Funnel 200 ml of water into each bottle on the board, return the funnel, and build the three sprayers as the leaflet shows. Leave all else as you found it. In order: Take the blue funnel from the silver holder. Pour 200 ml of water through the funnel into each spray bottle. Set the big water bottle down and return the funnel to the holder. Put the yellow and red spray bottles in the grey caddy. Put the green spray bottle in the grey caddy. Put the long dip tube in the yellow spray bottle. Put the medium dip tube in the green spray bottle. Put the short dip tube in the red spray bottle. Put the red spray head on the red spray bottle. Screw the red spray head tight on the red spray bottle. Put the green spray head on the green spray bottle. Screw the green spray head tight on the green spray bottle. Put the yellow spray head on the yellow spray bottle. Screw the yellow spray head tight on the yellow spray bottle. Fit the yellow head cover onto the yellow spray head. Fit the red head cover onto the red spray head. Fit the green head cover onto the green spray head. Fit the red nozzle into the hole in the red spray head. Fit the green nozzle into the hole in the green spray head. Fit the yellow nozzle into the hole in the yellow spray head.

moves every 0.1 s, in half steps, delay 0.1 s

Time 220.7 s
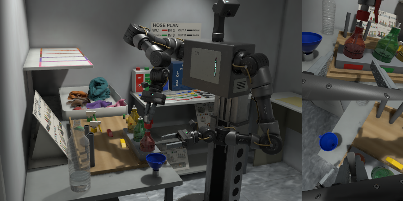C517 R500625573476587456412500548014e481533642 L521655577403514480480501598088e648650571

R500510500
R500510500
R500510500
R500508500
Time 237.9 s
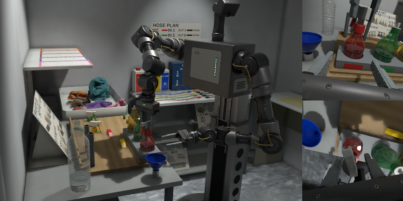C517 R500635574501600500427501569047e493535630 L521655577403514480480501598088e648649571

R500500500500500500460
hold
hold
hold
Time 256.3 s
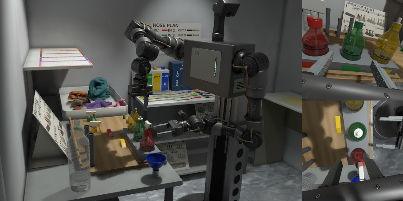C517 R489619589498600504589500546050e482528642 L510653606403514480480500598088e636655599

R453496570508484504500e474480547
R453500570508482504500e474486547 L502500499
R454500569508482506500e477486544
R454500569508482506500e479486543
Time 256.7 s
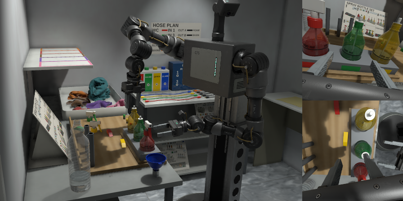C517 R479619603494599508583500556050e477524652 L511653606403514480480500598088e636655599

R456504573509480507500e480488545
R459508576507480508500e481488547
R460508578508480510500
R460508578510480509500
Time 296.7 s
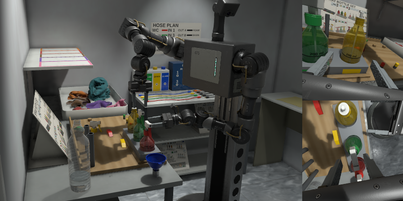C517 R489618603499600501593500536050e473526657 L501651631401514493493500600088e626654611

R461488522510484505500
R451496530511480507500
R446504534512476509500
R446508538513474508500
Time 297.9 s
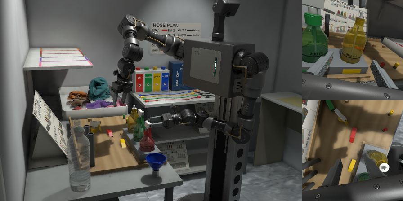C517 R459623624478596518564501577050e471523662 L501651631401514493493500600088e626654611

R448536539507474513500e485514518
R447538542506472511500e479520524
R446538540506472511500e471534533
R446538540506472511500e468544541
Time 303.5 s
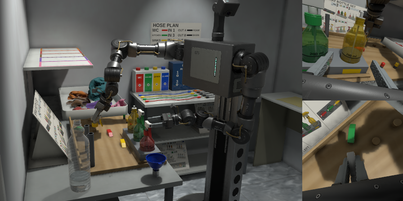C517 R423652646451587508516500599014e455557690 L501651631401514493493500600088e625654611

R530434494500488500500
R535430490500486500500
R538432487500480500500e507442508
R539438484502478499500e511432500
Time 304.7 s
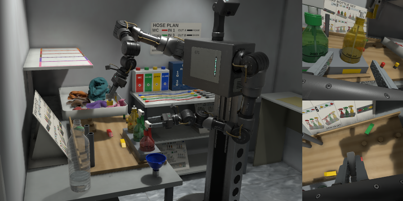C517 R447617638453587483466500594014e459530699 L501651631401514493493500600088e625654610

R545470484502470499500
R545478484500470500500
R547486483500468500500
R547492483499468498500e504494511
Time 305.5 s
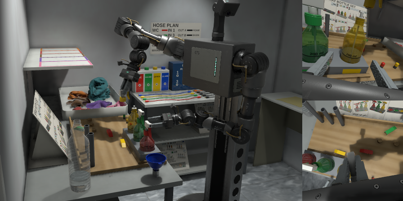C517 R465610632464587465429499570014e461525703 L501651631401514493493500600088e625654611

R547498483499468498500
R546498486499470498500
R543502489500472500500
R537508491500476500500
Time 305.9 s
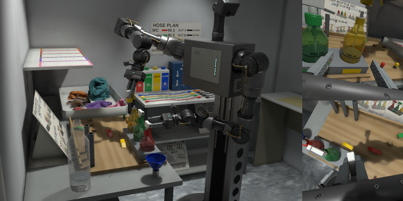C517 R476610629474587458414499552014e460527703 L501651631401514493493500600088e625654611

R529510492500482500500
R521512493500486500500
R513512495500490500500
R506512498
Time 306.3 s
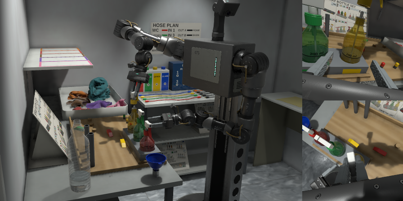C517 R480612628478587455410499543014e460529702 L501651631401514493493500600088e625654611

R503510501
hold
hold
R500500500
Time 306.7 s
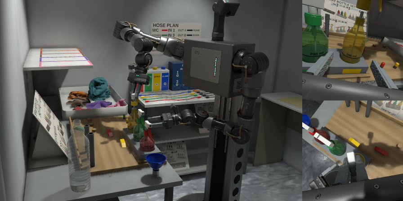C517 R481614628479587455409499542014e459531702 L501651631401514493493500600088e625654611

hold
hold
R500502500
R502506499e501498497
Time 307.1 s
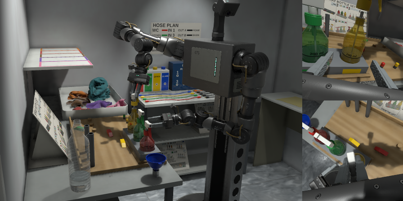C517 R481614628479587455409499542014e459531702 L501651631401514493493500600088e625654611

R502508499
R500508500
R500508500
R498510501
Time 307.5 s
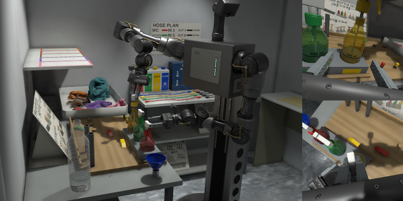C517 R481616628479587455409499542014e459531702 L501651631401514493493500600088e625654611

R500510500
R500510500
R500508500
R500508500
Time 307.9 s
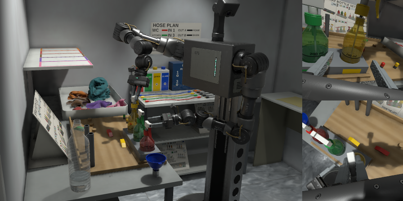C517 R481618628479587455409499542014e458533701 L501651631401514493493500600088e625654611

R503510501
R503510501
R500508500
R500508500
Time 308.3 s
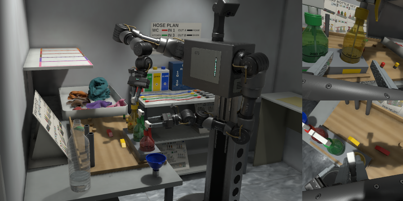C517 R481619628478587455409499542014e458535701 L501651631401514493493500600088e625654611

R500512500
R499498498
hold
hold
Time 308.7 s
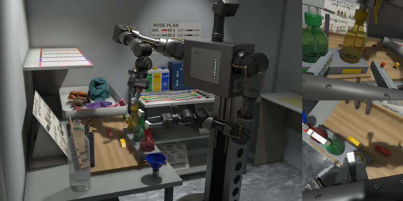C517 R481620628479587455409499542014e458536701 L501651631401514493493500600088e625654611

hold
hold
hold
hold
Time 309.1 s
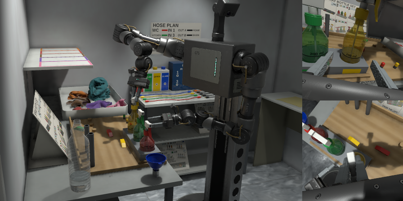C517 R481619628479587455409499542014e458535701 L501651631401514493493500600088e625654611

hold
R499500498
R499504498
R499508498
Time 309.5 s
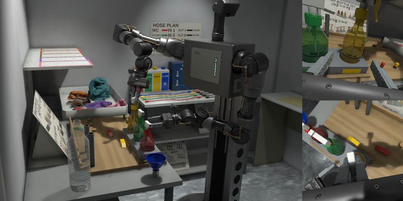C517 R481620628479587455409499542014e458535701 L501651631401514493493500600088e625654611

R500508500
R500508500
R503508501
R502508499
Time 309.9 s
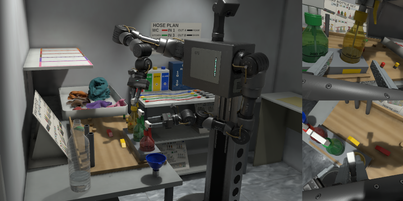C517 R481621628479587455409499542014e457537701 L501651631401514493493500600088e625654611

R500506500
R500506500
R500506500
R500500500
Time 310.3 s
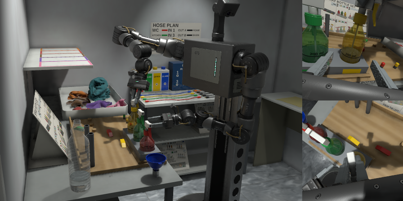C517 R481622628478587455409499542014e457538700 L501651631401514493493500600088e625654611

hold
hold
hold
hold
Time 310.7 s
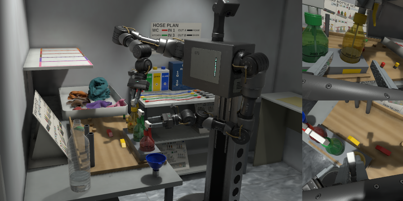C517 R481622628479587455409499542014e457538700 L501651631401514493493500600088e625654611

hold
hold
hold
hold
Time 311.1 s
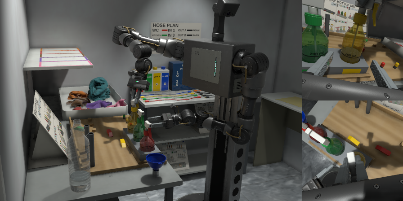C517 R481622628479587455409499542014e457538701 L501651631401514493493500600088e625654611

hold
hold
hold
hold
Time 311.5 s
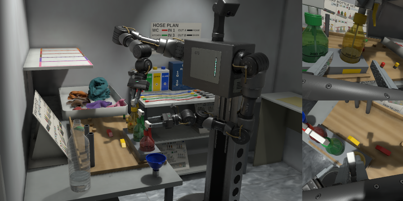C517 R481622628479587455409499542014e457538701 L501651631401514493493500600088e625654611

hold
hold
hold
hold
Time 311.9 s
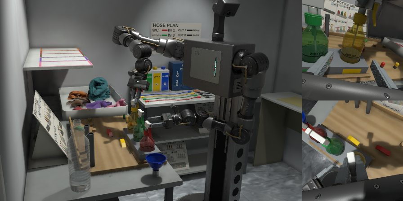C517 R481622628479587455409499542014e457538701 L501651631401514493493500600088e625654611

hold
hold
hold
hold
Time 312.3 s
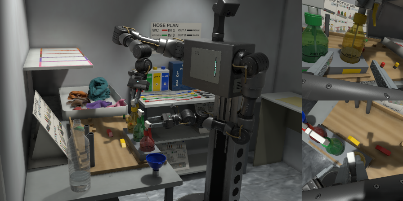C517 R481622628479587455409499542014e457538701 L501651631401514493493500600088e625654611

hold
hold
hold
hold
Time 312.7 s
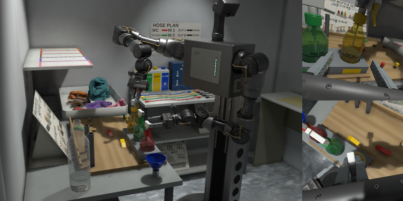C517 R481622628479587455409499542014e457538701 L501651631401514493493500600088e625654611

hold
hold
hold
hold
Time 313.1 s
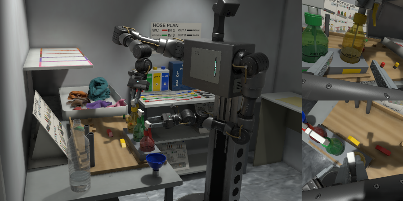C517 R481622628479587455409499542014e457538701 L501651631401514493493500600088e625654611

hold
hold
hold
hold
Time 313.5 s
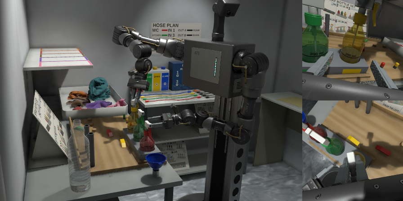C517 R481622628479587455409499542014e457538701 L501651631401514493493500600088e625654611

hold
hold
R500502500
R500504500
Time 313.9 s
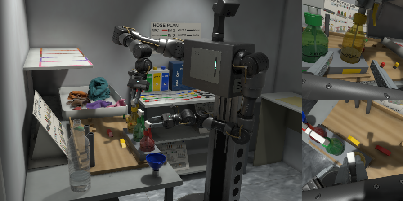C517 R481622628479587455409499542014e457538701 L501651631401514493493500600088e625654611

R500504500500508500500
R498504501500518500500
R498504501500524500500
R500506500500526500500
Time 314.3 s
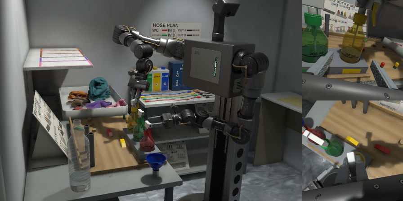C517 R480622628475587457413499549014e457537698 L501651631401514493493500600088e625654611

R500506500500526500500
R500506500500526500500
R498506501500526500500
R498506501500526500500
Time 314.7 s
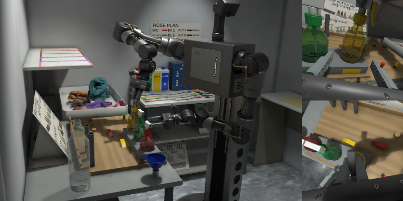C517 R480622628468587462422499563014e460532687 L501651631401514493493500600088e625654611

R498506501500526500500
R500506500500526500500e521478446
R500506500500526500500e529468443
R500506500500526500500e535462443
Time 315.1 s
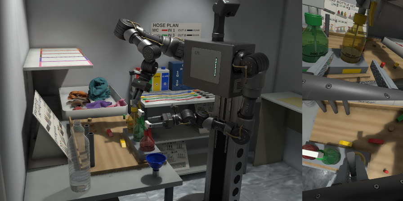C517 R480622628462587468435499576014e464528677 L501651631401514493493500600088e625654611

R500506500500526500500e531470449
R498506501500526500500e526482453
R498506501500526500500e520490459
R498506501500526500500e518494462
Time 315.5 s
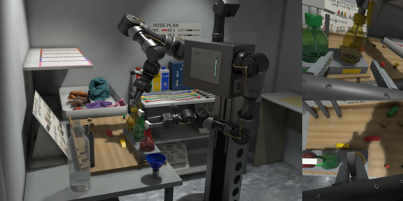C517 R480622628457587475449499586014e470521667 L501651631401514493493500600088e625655611

R499506503500526500500e521494463
R498506501500526500500e520494465
R498506501500526500500
R498506501500526500500
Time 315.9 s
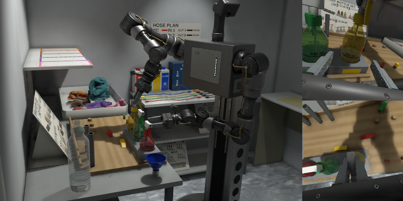C517 R480622628453587484467499594014e475519659 L501651631401514493493500600088e625655611

R498506501500526500500
R500506500500524500500
R501506502500524500500
R501506502500524500500
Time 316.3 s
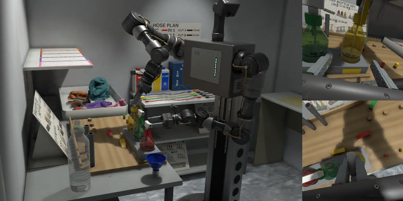C517 R480622629451587491481499598014e478518656 L501651631401514493493500600088e625655611

R500506500500516500500
R500506500
R500506500500502500500
hold
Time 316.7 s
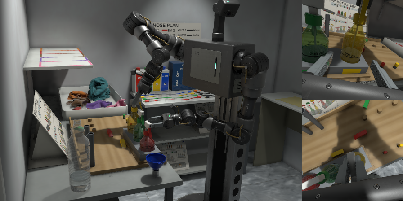C517 R480622629450587496490499599014e479518653 L501651631401514493493500600088e625655611

hold
hold
hold
hold
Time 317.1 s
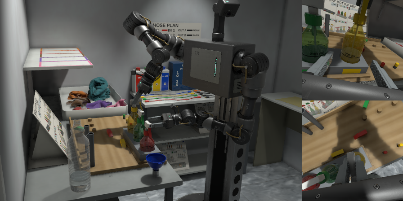C517 R480622629450587496490499600014e480518653 L501651631401514493493500600088e625655611

hold
hold
hold
hold
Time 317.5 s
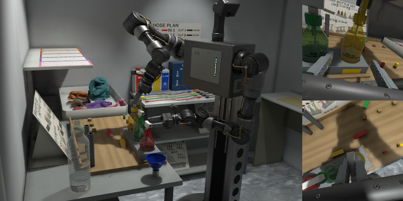C517 R480622629450587496490499600014e480518653 L501651631401514493493500600088e625655611

hold
hold
hold
hold
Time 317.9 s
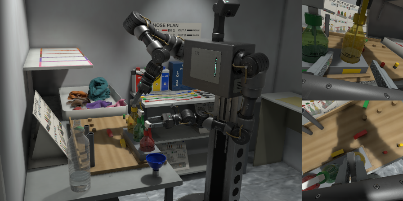C517 R480622629450587496490499600014e480518653 L501651631401514493493500600088e625655611

hold
hold
hold
hold
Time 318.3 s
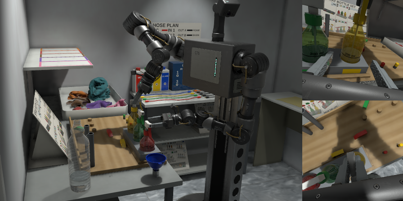C517 R480622629450587496490499600014e480518653 L501651631401514493493500600088e625655611

hold
hold
hold
hold
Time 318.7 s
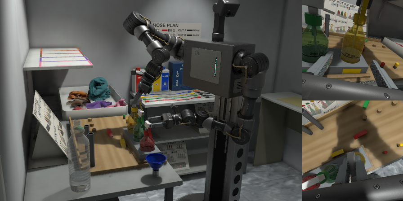C517 R480622629450587496490499600014e480518653 L501651631401514493493500600088e625655611

hold
hold
hold
hold
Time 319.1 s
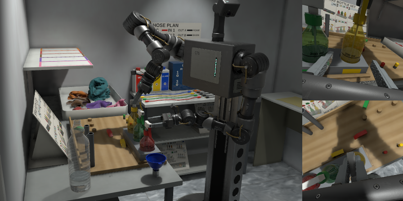C517 R480622629450587496490499600014e480518653 L501651631401514493493500600088e625655611

hold
hold
hold
hold
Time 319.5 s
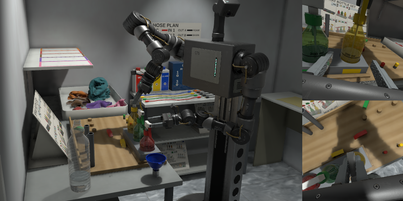C517 R480622629450587496490499600014e480518653 L501651631401514493493500600088e625655611

hold
hold
Le485502476
Le471504453
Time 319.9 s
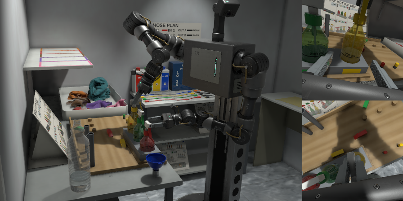C517 R480622629450587496490499600014e480518653 L501651631401514493493500600088e625655611

Le463504443
R500504500502500499540 Le463502449
R500500500500500500540 L497500499
R500496500499500498540 L496500499
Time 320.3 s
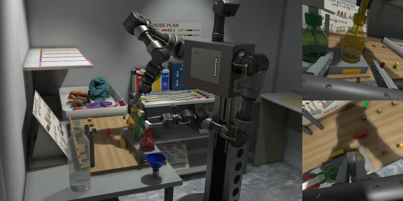C517 R480623629451587496490499600028e480518653 L501651630401514493493500600088e618655600

R501496502502500487540 L494500500
R503500501503500473540 L492500501e488498496
R501504502503500465540 L487500500
R501504502502500463531 L483500500
